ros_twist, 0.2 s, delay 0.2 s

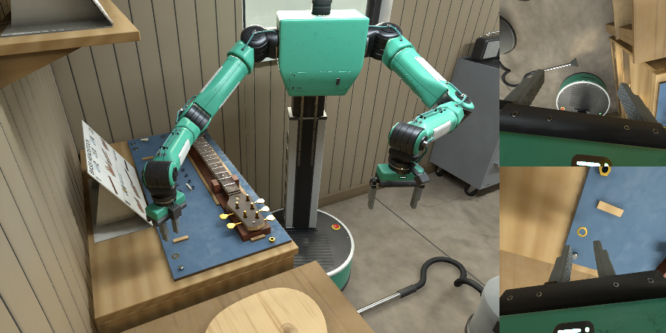R 711 -509 106, 0 0 -100, -81 58 0, 32. L 702 131 197, 0 0 -100, 0 -100 0, 110. Base. Camera 1524 -257 833, -85 -1 -52, 0 100 -2

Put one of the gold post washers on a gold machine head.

right_twist: {linear: {x: 0.003, y: 0.000, z: -0.076}, angular: {x: 0.00, y: 0.00, z: 0.00}}
right_gripper: {position: 0.032}
left_twist: {linear: {x: 0.000, y: 0.000, z: 0.000}, angular: {x: 0.00, y: 0.00, z: 0.00}}
left_gripper: {position: 0.110}
cmd_vel: {linear: {x: 0.000, y: 0.000}, angular: {z: 0.00}}
